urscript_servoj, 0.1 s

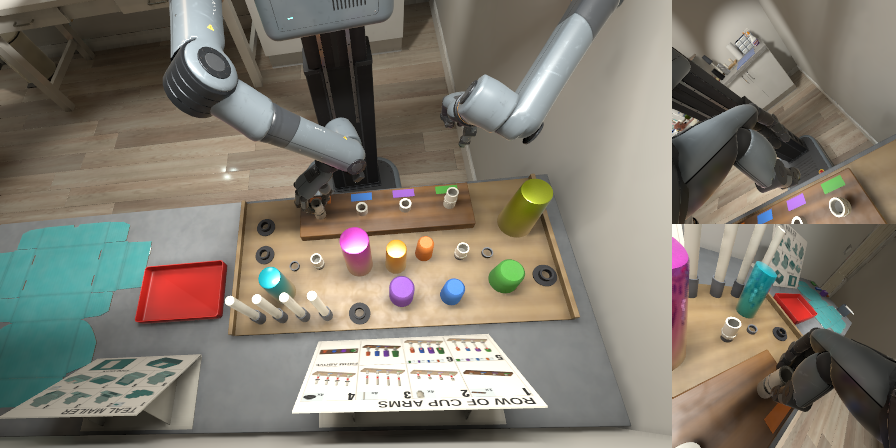R joints 88 18 -124 96 -108 78 -7, 368 -106 107, 2 -3 -100, 36 -93 3, 22, tips 16 26 124, 25 65 125, 6 64 124, -13 42 57. L joints 49 81 -70 112 -76 95 39, 324 260 270, 2 -1 -100, 100 0 2, 42, tips 17 -17 123, 26 -76 124, 6 -77 125, -13 -40 67. Torso joints 822. Base. Camera 848 23 948, -44 -9 -89, 9 99 -14
servoj([1.5296, 0.3111, -2.1688, 1.6712, -1.8810, 1.3571, -0.1146]) # right
rq_move(198) # right
set_thumb([0.016, 0.026, 0.124]) # right
set_index([0.025, 0.065, 0.125]) # right
set_middle([0.006, 0.064, 0.124]) # right
set_ring([-0.013, 0.042, 0.057]) # right
servoj([0.8540, 1.4188, -1.2269, 1.9465, -1.3215, 1.6560, 0.6809]) # left
rq_move(143) # left
set_thumb([0.017, -0.017, 0.123]) # left
set_index([0.026, -0.076, 0.124]) # left
set_middle([0.006, -0.077, 0.125]) # left
set_ring([-0.013, -0.040, 0.067]) # left
set_torso([0.822])
set_base([0.000, 0.000, 0.0000])

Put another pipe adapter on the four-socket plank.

servoj([1.4576, 0.3448, -2.0986, 1.5477, -1.7116, 1.4191, -0.0121]) # right
rq_move(236) # right
set_thumb([0.018, 0.043, 0.119]) # right
set_index([0.024, 0.055, 0.122]) # right
set_middle([0.006, 0.057, 0.122]) # right
set_ring([-0.013, 0.041, 0.057]) # right
servoj([0.8533, 1.4203, -1.2269, 1.9480, -1.3215, 1.6553, 0.6807]) # left
rq_move(142) # left
set_thumb([0.018, -0.017, 0.123]) # left
set_middle([0.006, -0.077, 0.124]) # left
set_ring([-0.013, -0.040, 0.066]) # left
set_base([0.000, 0.000, -0.0002])
